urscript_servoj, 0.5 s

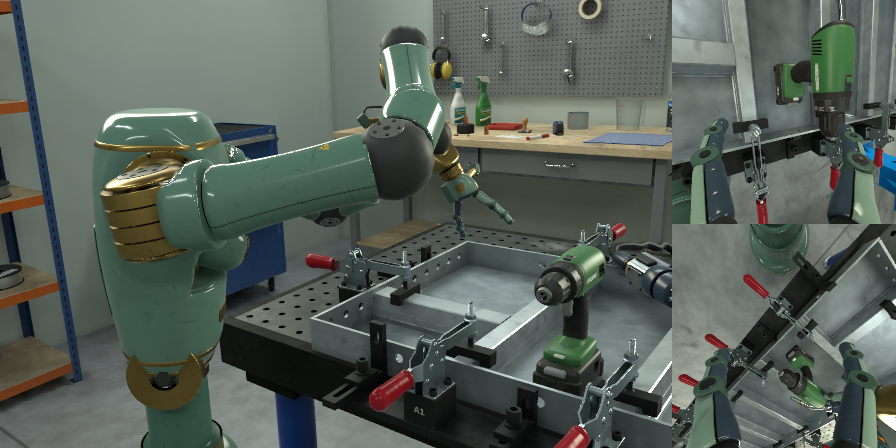R joints 101 12 -66 92 100 -115 -7, 357 18 382, 0 0 -100, 0 100 0, 83, tips 0 -50 96, 0 49 97. L joints 63 29 -40 98 45 -100 173, 504 127 268, 49 -8 -87, 56 -73 39, 83, tips 0 50 96, 0 -49 97. Torso joints 430. Camera 190 -896 564, 7 96 -26, 100 -8 -5
servoj([1.7701, 0.2169, -1.1531, 1.5986, 1.7387, -2.0127, -0.1228]) # right
rq_move(0) # right
set_thumb([0.000, -0.050, 0.096]) # right
set_index([0.000, 0.049, 0.097]) # right
servoj([1.0919, 0.5073, -0.6917, 1.7113, 0.7813, -1.7382, 3.0145]) # left
rq_move(0) # left
set_thumb([0.000, 0.050, 0.096]) # left
set_index([0.000, -0.049, 0.097]) # left
set_torso([0.430])

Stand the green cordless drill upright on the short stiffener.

servoj([1.7676, 0.2180, -1.1539, 1.6025, 1.7378, -2.0110, -0.1209]) # right
servoj([1.0729, 0.1842, -0.5376, 1.3369, 0.4097, -1.4926, 3.0149]) # left
set_torso([0.431])
